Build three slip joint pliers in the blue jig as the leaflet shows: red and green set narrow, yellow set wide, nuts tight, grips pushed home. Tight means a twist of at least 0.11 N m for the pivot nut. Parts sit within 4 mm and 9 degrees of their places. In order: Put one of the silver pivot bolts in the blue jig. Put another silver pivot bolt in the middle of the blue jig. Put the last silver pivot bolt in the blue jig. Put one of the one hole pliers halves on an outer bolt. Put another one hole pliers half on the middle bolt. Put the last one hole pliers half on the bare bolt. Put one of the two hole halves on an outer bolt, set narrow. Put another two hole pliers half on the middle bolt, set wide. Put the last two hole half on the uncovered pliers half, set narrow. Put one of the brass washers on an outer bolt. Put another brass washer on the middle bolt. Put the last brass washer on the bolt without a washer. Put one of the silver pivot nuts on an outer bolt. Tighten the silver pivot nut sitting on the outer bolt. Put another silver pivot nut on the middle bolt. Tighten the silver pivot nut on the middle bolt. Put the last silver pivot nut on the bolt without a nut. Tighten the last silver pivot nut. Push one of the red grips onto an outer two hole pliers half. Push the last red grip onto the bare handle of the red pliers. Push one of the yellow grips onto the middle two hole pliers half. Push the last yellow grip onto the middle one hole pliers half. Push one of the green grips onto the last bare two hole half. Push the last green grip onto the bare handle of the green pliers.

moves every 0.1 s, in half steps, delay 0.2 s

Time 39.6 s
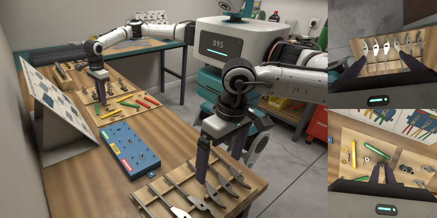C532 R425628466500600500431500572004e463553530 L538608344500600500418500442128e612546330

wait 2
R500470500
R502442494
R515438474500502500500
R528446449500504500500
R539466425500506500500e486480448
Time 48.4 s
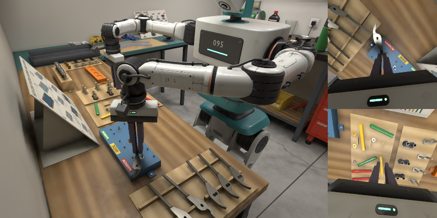C532 R443612476500600500442500582018e471549546 L479616375500600499401500515007e551549353

L474500607500554500500
L474498607500556500500
L475500605500554500500
L475502598502542501500
L478504588502528501500
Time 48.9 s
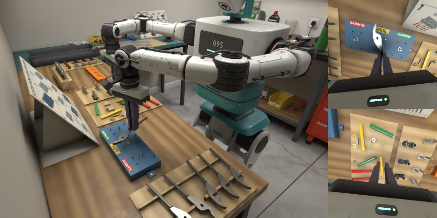C532 R443612476500600500442500582018e471550546 L472616404500600500423500564007e538549371

L484514566502514501500e480504549
L489520543
L494514520499500502500
hold
hold
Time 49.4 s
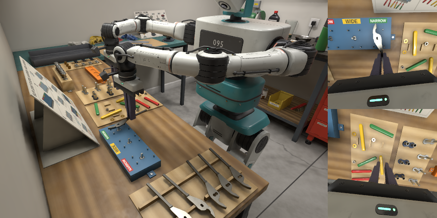C532 R443612476500600500442500582018e471549546 L468620420500600500432500574007e533551383

R500500500
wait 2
L498502499500502500500
hold
L500504500
L500506500
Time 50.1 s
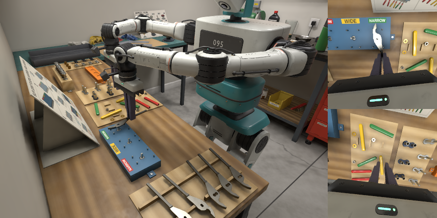C532 R443612476500600500442500582018e471549546 L467620420500600500433500574007e533551383

L500510500
L500512500
L500512500
L500512500
L500512500
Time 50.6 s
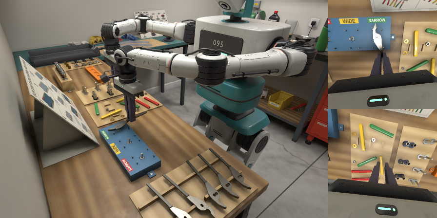C532 R443612476500600500442500582018e471549546 L467622420500600500433500574007e533552383

L500512500
hold
L500502500
hold
hold
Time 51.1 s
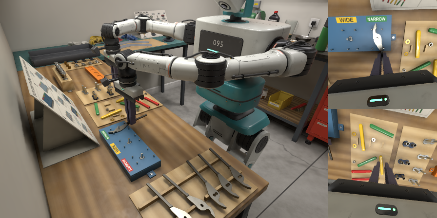C532 R443612476500600500442500582018e471549546 L467625420500600500433500574007e533554383

L500500500500500500514
L500500500500500500508
hold
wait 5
L502476494
L508454481500496500500
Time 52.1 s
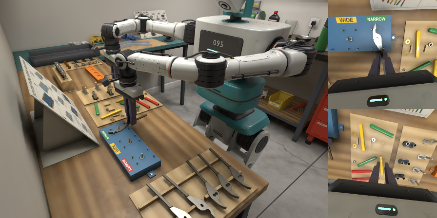C532 R443612476500600500442500582018e471549546 L467625420500600500433500574015e533554383

L519458453500482500500
L530476424501466498500e531480430
L534488407501454498500
L536496404500448500500
L538500405500446500500
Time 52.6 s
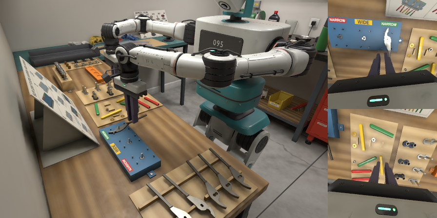C532 R443613476500600500442500582018e471549546 L472617407499600500420500560015e539549369

L537502402501446498500
L537500402499446497500e551492443
L537500402499446497500
L536500404500446500500
L539500404500446500500
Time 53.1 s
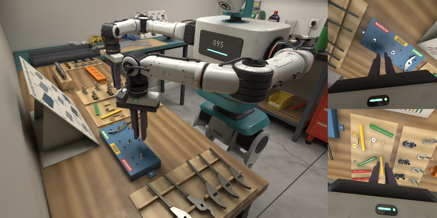C532 R443613476500600500442500582018e471549546 L482617380499600500401499512015e554548350

L539500404499446497500
L536500404499446497500e550496468
L536500404498448499500e547496471
L536502404500448500500e545500474
L534506410500454500500e537504479
